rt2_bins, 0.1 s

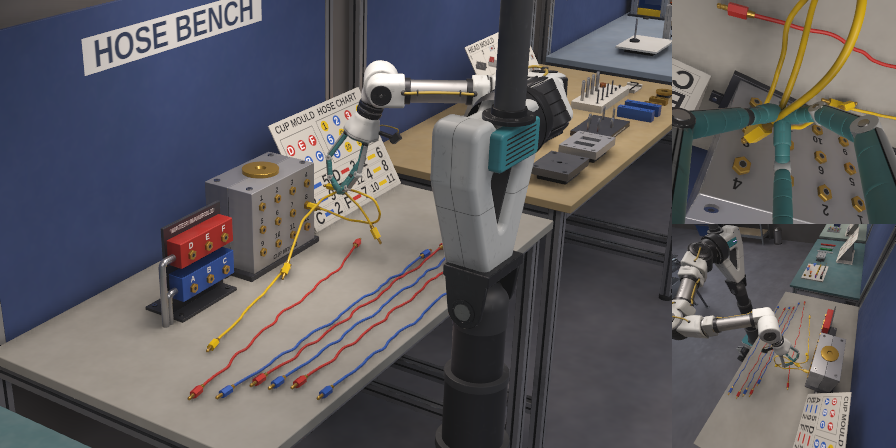R 606 -393 182, 29 14 -95, -6 99 13, 0, tips 0 -9 197, 2 1 200, -3 0 195. Base. Camera -831 1565 1159, 54 -74 -40, -80 -60 0

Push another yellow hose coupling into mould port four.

0 128 128 128 128 128 128 141 128 128 128 128 128 128 128 128 128 128 128 128
